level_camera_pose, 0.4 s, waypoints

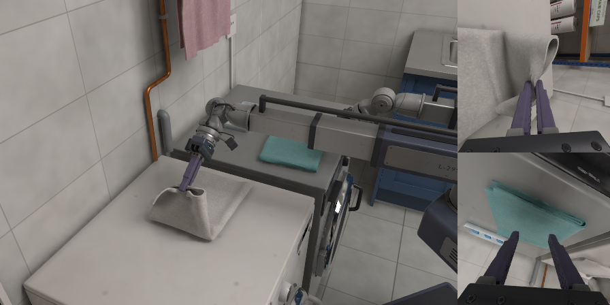R 301 703 1111, -61 73 29, -18 23 -96, 51. L -123 662 809, -37 56 -74, -25 -83 -50, 6. Camera 1633, -1 56 83, 100 1 0
R575676528439573529482523404051 L469665452463556426475417450006

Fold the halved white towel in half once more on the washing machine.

L481667475464559428474419447004
